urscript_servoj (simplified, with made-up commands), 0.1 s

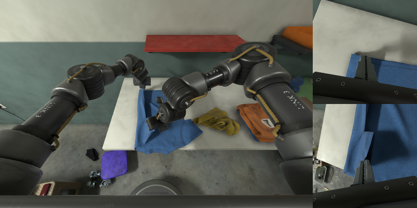R joints 96 8 -103 125 -65 -23 -4, 415 15 894, 24 33 -91, 48 -86 -19, 2. L joints 85 2 -99 44 -57 -18 -50, 772 92 862, 52 0 -85, 0 -100 0, 2. Torso joints 698. Base. Head 0 49. Camera 128 0 1392, 66 0 -75, 0 -100 0
right: servoj([1.6699, 0.1397, -1.7976, 2.1783, -1.1297, -0.4078, -0.0644])
right: rq_move(251)
left: servoj([1.4868, 0.0316, -1.7197, 0.7687, -0.9905, -0.3179, -0.8771])
left: rq_move(250)
set_torso([0.698])
set_base([0.000, 0.000, 0.0000])
set_head([-0.0017, 0.8490])

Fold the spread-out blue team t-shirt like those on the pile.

right: servoj([1.6366, 0.1966, -1.8147, 2.1914, -1.1141, -0.4279, -0.1482])
right: rq_move(253)
left: servoj([1.4794, -0.0037, -1.7228, 0.7236, -0.9850, -0.3120, -0.8833])
left: rq_move(253)
set_base([0.000, 0.000, 0.0004])
